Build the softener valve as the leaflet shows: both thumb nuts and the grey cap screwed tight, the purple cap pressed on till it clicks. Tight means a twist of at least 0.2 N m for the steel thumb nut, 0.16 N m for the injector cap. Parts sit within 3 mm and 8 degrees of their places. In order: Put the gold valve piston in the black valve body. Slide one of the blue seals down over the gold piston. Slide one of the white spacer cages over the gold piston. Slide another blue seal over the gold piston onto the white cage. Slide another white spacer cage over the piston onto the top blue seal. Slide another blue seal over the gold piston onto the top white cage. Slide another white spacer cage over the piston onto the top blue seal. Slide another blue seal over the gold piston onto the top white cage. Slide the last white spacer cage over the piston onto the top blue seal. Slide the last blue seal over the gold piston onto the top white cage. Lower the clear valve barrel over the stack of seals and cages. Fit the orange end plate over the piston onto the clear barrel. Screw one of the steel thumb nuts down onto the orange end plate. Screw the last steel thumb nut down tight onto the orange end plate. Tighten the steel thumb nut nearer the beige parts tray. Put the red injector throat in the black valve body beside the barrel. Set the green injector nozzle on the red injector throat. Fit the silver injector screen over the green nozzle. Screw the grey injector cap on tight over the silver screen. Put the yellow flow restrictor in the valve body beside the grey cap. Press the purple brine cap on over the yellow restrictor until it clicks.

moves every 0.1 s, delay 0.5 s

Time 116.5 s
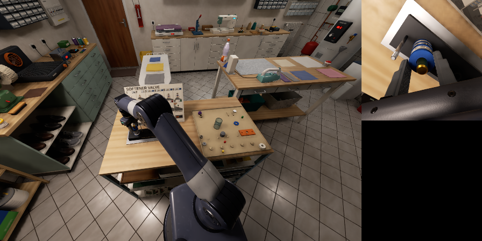C549 R419666377496600502546500589037e476573322 E492549

R501500499500500500512
hold
hold
R501496499
R501486499
R502475499
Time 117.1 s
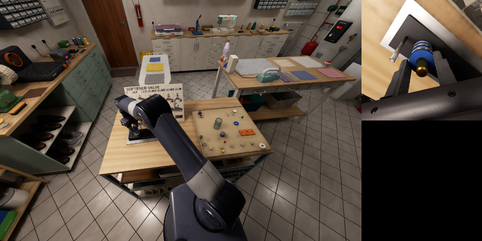C549 R419667377496600502546500589045e476573322 E492549

R506465499
R515463498
R531469497500502500500
R547479495500503500500
R558490494500504500500
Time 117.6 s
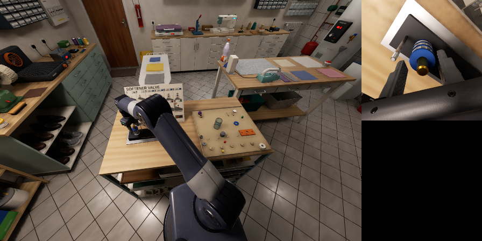C549 R419664377496600502546500589049e477571321 E492549

R564498493500505500500
R566503493499506499500
R566505493499507499500
R566505493500507499500
R566505493500507499500
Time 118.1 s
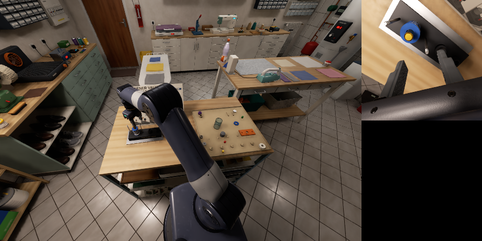C549 R434649376496600502548500588049e490555315 E492549

R566506493500508499500
R565506494500508499500
R565506494499508499500
R565506493499509500500
R565506493500509499500
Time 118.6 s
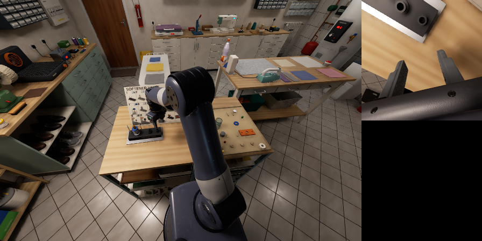C549 R470651372497600502559500581049e508543310 E492549

R566506493500509499500
R564506494500509499500
R565507495499510499500
R564507494499510499500
R564506494500509499500
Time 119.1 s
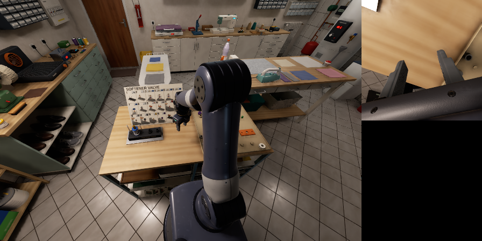C549 R506655369497600502571501570049e523539307 E492549

R565506494500509499500
R565507495500509499500
R565507495499509499500
R565506495499509499500
R566506495500508499500
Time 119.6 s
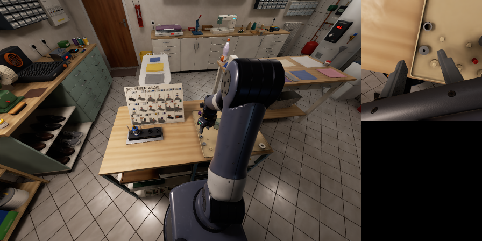C549 R542659365498600502583501556049e538539307 E492549

R566507495500508499500
R565507495499508499500
R565507495499507499500
R565507495500507499500
R564508495500506499500
